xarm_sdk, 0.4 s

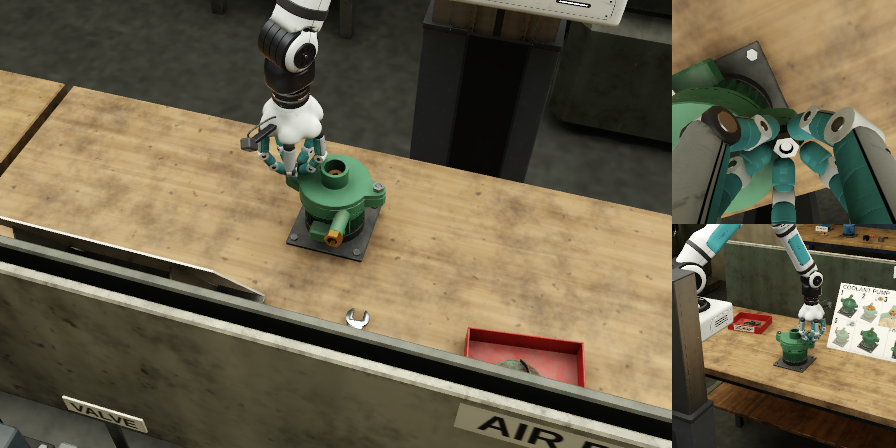R 476 -268 135, 0 0 -100, -98 -21 0, 23, tips 0 -19 147, 18 -7 147, 13 16 147, -11 15 147, -17 -6 146. Base. Camera 1366 54 1090, -62 -17 -76, -27 96 1
arm.set_servo_cartesian([475.9, -268.2, 135.0, 179.8, -0.2, -78.1])
arm.set_gripper_position(125)
arm.move_thumb(0.0, -19.5, 146.9)
arm.move_index(18.2, -6.8, 146.7)
arm.move_middle(12.7, 16.0, 146.9)
arm.move_ring(-11.3, 15.1, 146.5)
arm.move_little(-17.0, -5.6, 146.5)
base.move(0.0, 0.0, 0.0)

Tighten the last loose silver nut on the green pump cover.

arm.set_servo_cartesian([476.1, -268.6, 134.5, 180.0, 0.0, -28.9])
arm.set_gripper_position(153)
arm.move_thumb(0.0, -22.7, 146.9)
arm.move_index(20.9, -7.4, 146.8)
arm.move_middle(13.1, 18.2, 147.0)
arm.move_ring(-13.5, 18.6, 146.7)
arm.move_little(-22.0, -7.3, 146.7)
